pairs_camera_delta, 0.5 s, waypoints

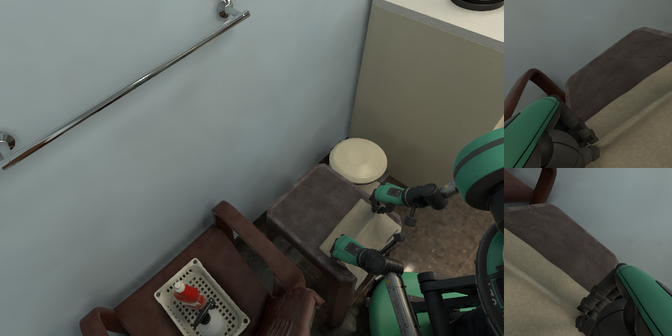R 426 141 1156, -4 54 84, -79 -54 30, 0, tips 16 35 123, 21 47 125, 4 45 124, -13 47 122, -28 49 110. L 296 270 1085, 4 45 89, 71 62 -34, 0, tips 15 -38 125, 21 -49 125, 4 -47 125, -13 -47 122, -27 -49 110. Camera 1611, -12 -57 -81

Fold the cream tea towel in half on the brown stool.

R: position x=-7 y=-12 z=-8 rotation rx=-0.8 ry=+0.6 rz=-0.3 thumb thumb_x=+4 thumb_y=+33 thumb_z=-16 index index_x=-3 index_y=-21 index_z=-12 middle middle_x=+1 middle_y=-8 middle_z=-5 ring ring_x=+0 ring_y=+0 ring_z=+0 little little_x=+0 little_y=+0 little_z=+0 | L: position x=-8 y=-11 z=-6 rotation rx=-0.6 ry=+0.7 rz=-0.4 thumb thumb_x=+6 thumb_y=-39 thumb_z=-22 index index_x=-2 index_y=+22 index_z=-11 middle middle_x=+2 middle_y=+10 middle_z=-6 ring ring_x=+0 ring_y=-1 ring_z=+0 little little_x=+0 little_y=+0 little_z=+0
